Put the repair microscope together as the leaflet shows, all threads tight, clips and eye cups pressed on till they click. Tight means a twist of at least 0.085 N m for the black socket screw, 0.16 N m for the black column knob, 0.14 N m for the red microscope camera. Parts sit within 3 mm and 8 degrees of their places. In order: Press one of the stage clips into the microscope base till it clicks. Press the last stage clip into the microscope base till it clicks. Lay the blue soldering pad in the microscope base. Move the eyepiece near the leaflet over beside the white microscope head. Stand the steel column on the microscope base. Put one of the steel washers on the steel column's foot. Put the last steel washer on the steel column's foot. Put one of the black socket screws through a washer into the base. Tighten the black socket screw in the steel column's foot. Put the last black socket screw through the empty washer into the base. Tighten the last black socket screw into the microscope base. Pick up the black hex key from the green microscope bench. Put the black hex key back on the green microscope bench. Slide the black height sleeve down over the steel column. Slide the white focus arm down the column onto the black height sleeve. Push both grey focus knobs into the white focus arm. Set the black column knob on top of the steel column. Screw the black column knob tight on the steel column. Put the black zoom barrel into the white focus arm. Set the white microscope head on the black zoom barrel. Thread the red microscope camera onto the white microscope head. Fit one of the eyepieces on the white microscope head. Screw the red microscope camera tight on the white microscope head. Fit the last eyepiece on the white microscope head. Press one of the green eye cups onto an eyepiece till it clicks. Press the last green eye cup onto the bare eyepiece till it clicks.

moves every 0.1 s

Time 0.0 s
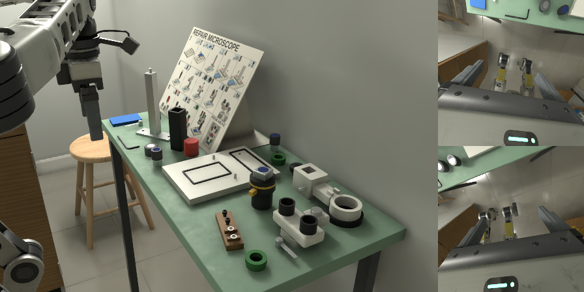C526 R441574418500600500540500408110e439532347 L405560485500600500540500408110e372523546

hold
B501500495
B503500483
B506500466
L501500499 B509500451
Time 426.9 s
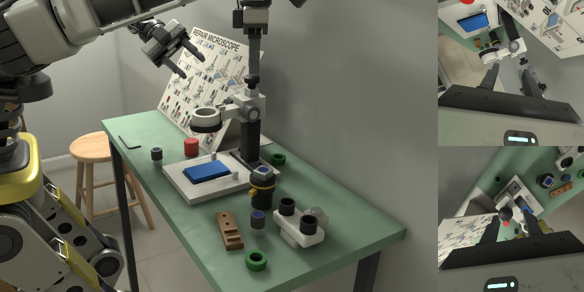C526 R517560459500600500495500400050e501504387 L484565483567541437572443540050e393532564

R502503479500486500500
R502505479500485500500
R502506479500485500500
R502506479500485500500
R502506479500485500500e497502481
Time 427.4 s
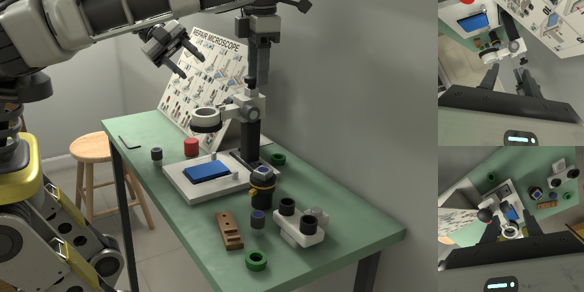C526 R518562446500600501525501403050e501507376 L484565483567541437572443540050e393532564

R502505479499485500500
R502505479499485500500
R502506479500486500500
R502506479500486500500
R502509480500486500500
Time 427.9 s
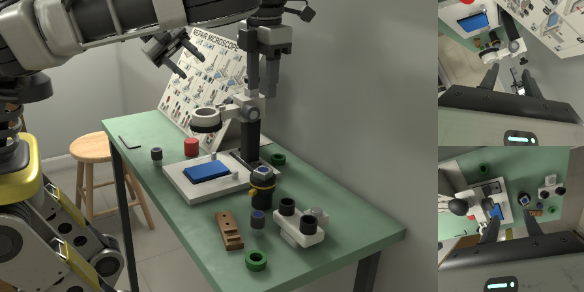C526 R519565435500600500551500414050e499510365 L484565483567541437572443540050e393532564

R502513482500487500500
R501518484500488500500
R501523486499489500500
R501528488499490500500
R501531489500491500500
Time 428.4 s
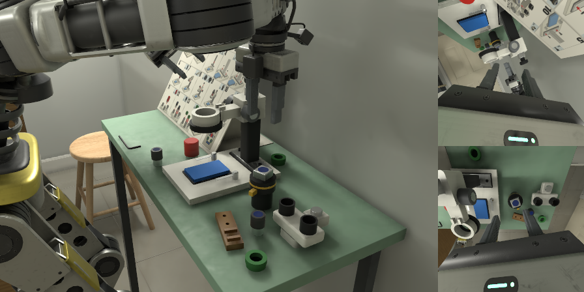C526 R520574427500600500568500426050e497516358 L483565483567541437572443540050e393532564

R501533490500492500500e498510492
R501534492500493500500
R501534495500495500500
R501534497
R500530499
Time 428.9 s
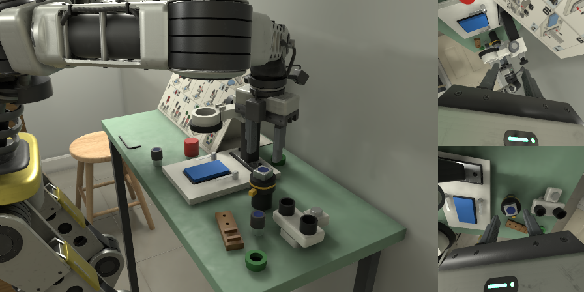C526 R520595423500600500576500435050e497523356 L484565483567541437572443540050e393532564

R500525500
R500518500
R500511500
R500505500
hold
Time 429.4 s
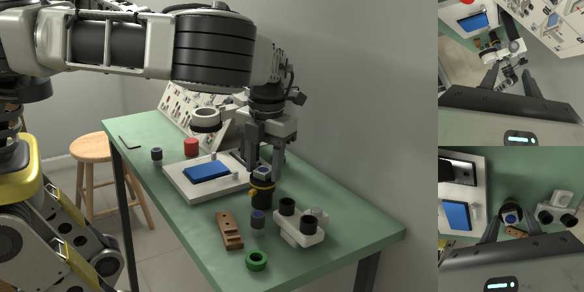C526 R520603423500600500576500435050e498526357 L484565483567541437572443540050e393532564

hold
hold
R500499500500500500460
R500499500500500500460
R500500500500500500460
R500500500500500500490
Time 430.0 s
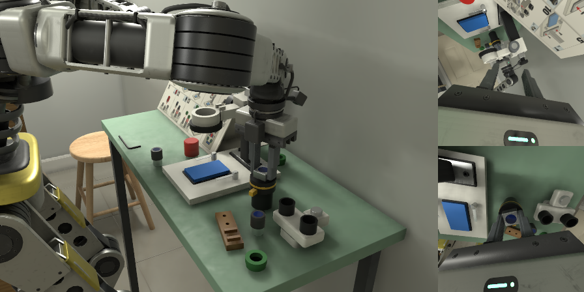C526 R520603423500600500576500435030e498526357 L484565483567541437572443540050e393532564

R500500500500500500490
R500500500500500500490
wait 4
R500496500500498500500
R500491500500496500500
R500482501501493500500e498490497
R499475500500490500500
R499471500500487500500
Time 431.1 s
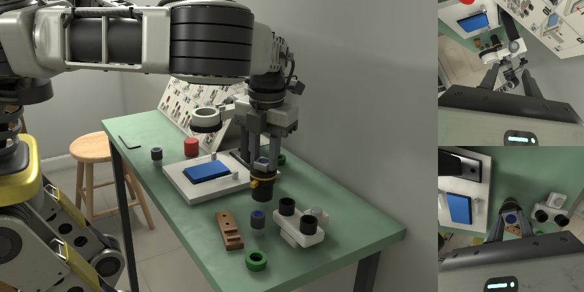C526 R520597423500600500583500444030e497523356 L484565483567541437572443540050e393532564

R499471501500485500500
R497475502500483500500
R496479503500482500500
R495481503500483500500
R495481503500483500500
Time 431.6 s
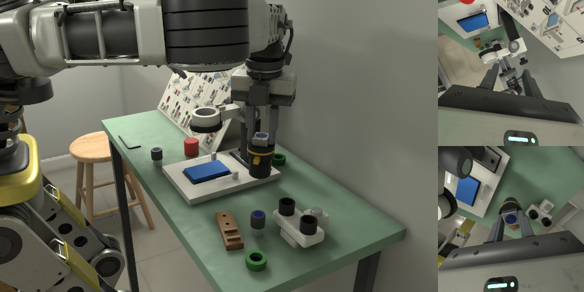C526 R519585423500600500595500469030e496519355 L484565483567541437572443540050e393532564

R495482503500482500500e500491501
R495482504500482500500e500490501
R495482504500483500500
R495482503500483500500
R496481503500482500500
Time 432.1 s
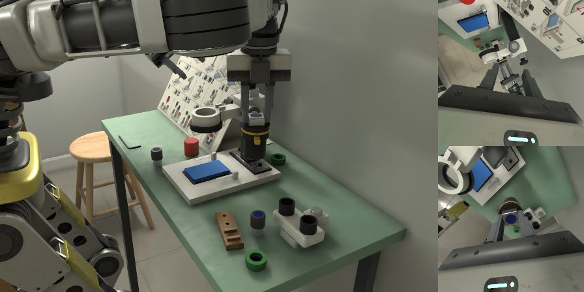C526 R516574425500600500600500505030e496515356 L484565483566541437572443540050e393531564

R496481503500482499500
R495481503500483500500
R495482503500483500500
R495483504500483500500
R494484505500483500500
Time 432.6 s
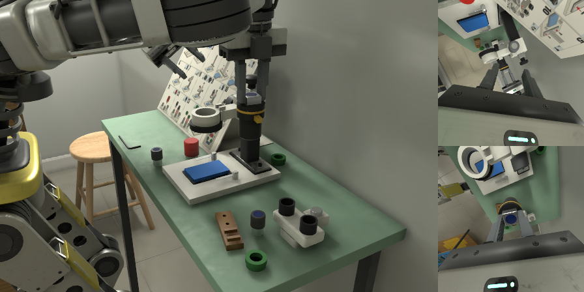C526 R514565427500600500594500535030e496512357 L484565483567541437572443540050e393531564

R494487505500482500500e500493504
R493490505500482500500e500493504
R493492506500483500500
R492493507500483500500
R491495507500482500500
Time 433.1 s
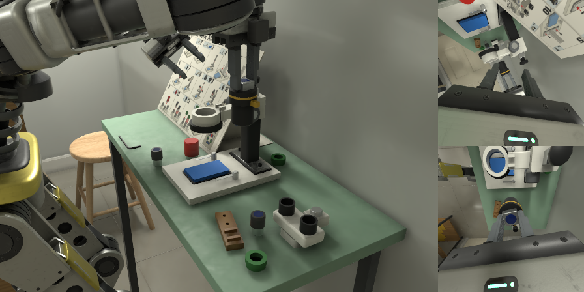C526 R510559430500600500575500566030e497510359 L484565483567541437572443540050e393531564

R491496507500482500500
R492496507500483500500
R492495508500483500500
R492495508500483500500
R491496508500482500500e501496506
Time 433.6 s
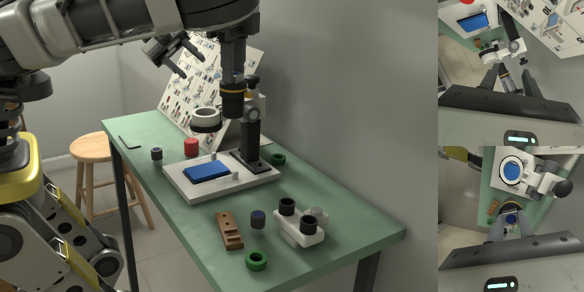C526 R505557434500600500549500587030e498509363 L484565483567541437572443540050e393531564

R491496507500482500500e501496506
R491495508500483500500e501497506
R492495508500483500500e502498507
R492496508500483500500e502498507
R491496507500482500500
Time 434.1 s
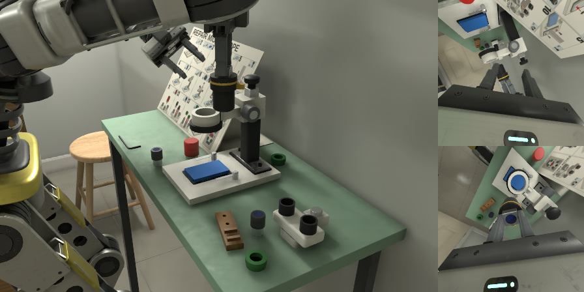C526 R501555439500600500518500598030e499508367 L484565483567541437572443540050e393532564

R491496507500482500500
R491496508500483500500
R491496508500483500500
R491497509501482500500
R491499511501482500500
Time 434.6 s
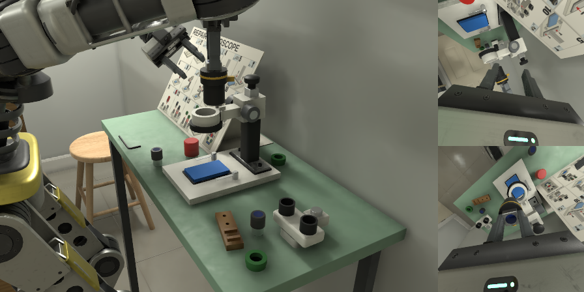C526 R496554442500600500488500599030e500508371 L484565483567541437572443540050e393532564

R491501512500483500500e502497513
R491502513500483500500
R493505510500485500500
R495508507500488500500
R497510504500492500500
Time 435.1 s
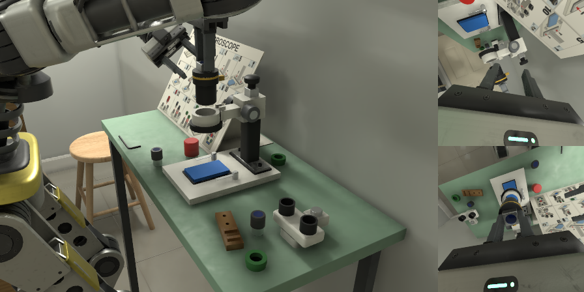C526 R492556449500600500456500590030e502508377 L484565483567541437572443540050e393532564

R499508501500495499500
R500504500
R500501500
hold
hold
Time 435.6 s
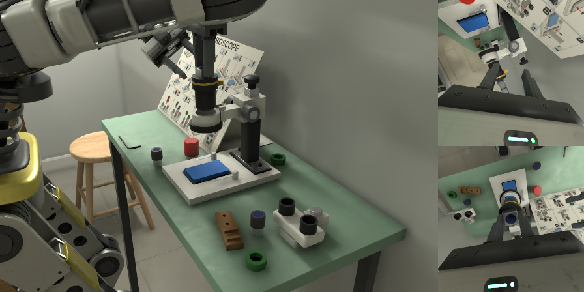C526 R491559449501600500452500588030e502509378 L484565483567541437572443540050e393532564

R500501499
R499502498
R499503498
R500502499
R500502500
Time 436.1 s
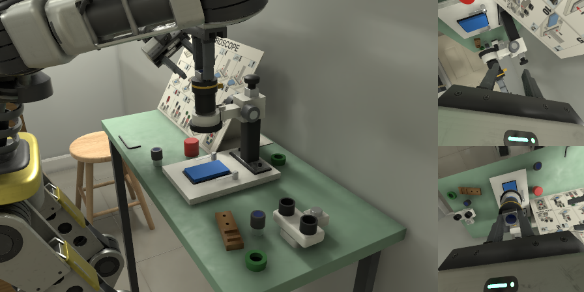C526 R491560449501600500452500588030e502510377 L484565483567541437572443540050e393532564

R500503500
R500502500501500500500
hold
hold
hold
R500501500
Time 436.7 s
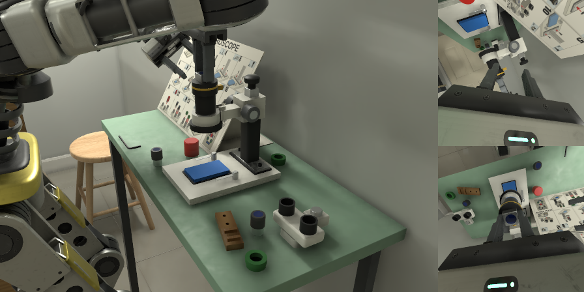C526 R491561449501600501452499588030e502511377 L484565483567541437572443540050e393532564

R500503500
R499504500
R499503500
R500502500
hold
